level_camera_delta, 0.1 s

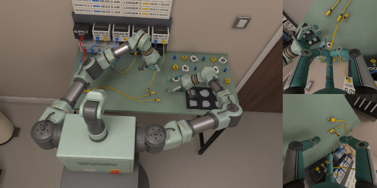R 224 1091 743, -76 65 9, -64 -76 8, 59, tips 0 -37 146, 33 19 146, -33 19 146. L 136 979 789, 42 91 -1, -90 42 11, 0, tips 0 8 134, 6 -4 134, -6 -4 134. Base. Camera 2035, 4 85 53, 100 -5 0

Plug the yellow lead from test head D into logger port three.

R500500500500500500499t500500500i500500500m500500500 L500500500500500500512t500483486i479513479m521512480 B500500500
